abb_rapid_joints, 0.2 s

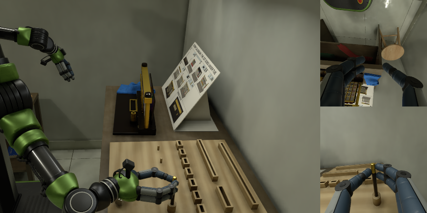R joints 50 15 54 90 -89 -20, 592 -489 911, 100 0 -1, 0 -100 0, 7, tips 0 -12 146, 12 12 147, -12 12 147. L joints 7 -56 135 -45 -56 -69, 228 294 882, 47 -1 -88, 1 100 0, 39, tips 0 29 145, 12 -28 146, -12 -28 147. Torso joints 678. Base. Camera 452 -999 1423, 16 86 -48, 99 -14 7
T_ROB_R: MoveAbsJ [49.6,15.4,54.4,89.7,-89.4,-19.6], vmax, fine, tool0;
T_ROB_R: g_MoveTo 7.0;
T_ROB_R: Set_thumb [0.0,-12.4,145.9];
T_ROB_R: Set_index [11.5,11.6,146.6];
T_ROB_R: Set_middle [-11.5,11.9,146.8];
T_ROB_L: MoveAbsJ [6.8,-55.8,135.5,-45.1,-56.3,-68.6], vmax, fine, tool0;
T_ROB_L: g_MoveTo 39.3;
T_ROB_L: Set_thumb [0.0,28.9,145.0];
T_ROB_L: Set_index [11.5,-27.5,146.4];
T_ROB_L: Set_middle [-11.5,-27.6,146.7];
Set_torso [677.5];
Set_base [0.0,0.0,0.0];

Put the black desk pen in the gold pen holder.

T_ROB_R: MoveAbsJ [49.0,11.4,65.7,89.6,-89.4,-12.3], vmax, fine, tool0;
T_ROB_R: g_MoveTo 0.0;
T_ROB_R: Set_thumb [0.0,-1.8,141.4];
T_ROB_R: Set_index [11.5,3.9,143.6];
T_ROB_R: Set_middle [-11.5,6.5,144.1];
T_ROB_L: MoveAbsJ [7.1,-55.8,135.5,-45.0,-56.1,-68.7], vmax, fine, tool0;
T_ROB_L: g_MoveTo 39.4;
T_ROB_L: Set_thumb [0.0,28.3,144.9];
T_ROB_L: Set_index [11.5,-27.8,146.4];
T_ROB_L: Set_middle [-11.5,-27.5,146.1];
